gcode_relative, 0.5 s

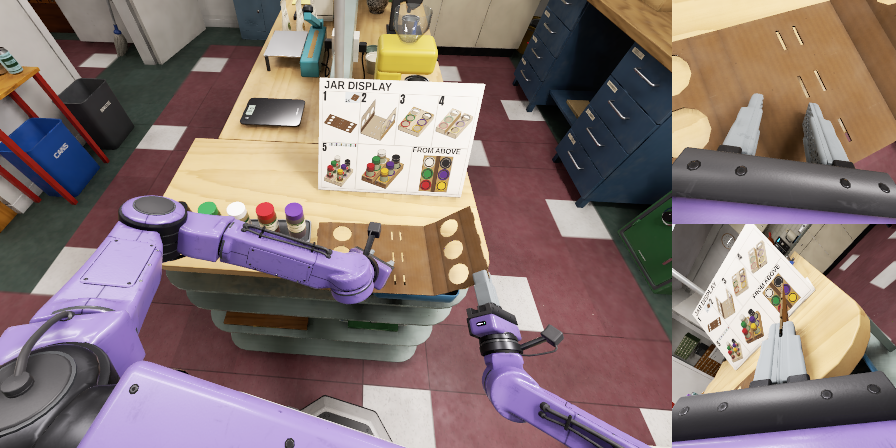R 471 -204 85, 98 21 0, 17 -77 -62, 2. L 491 12 20, 65 -23 -73, -33 -94 0, 44. Base. Camera 119 19 660, 57 16 -81, 27 -96 0

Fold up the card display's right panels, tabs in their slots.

T1 G91 G1 X-2.0 Y9.2 Z7.4 A-10.0 B-2.4 C0.1 S0.0
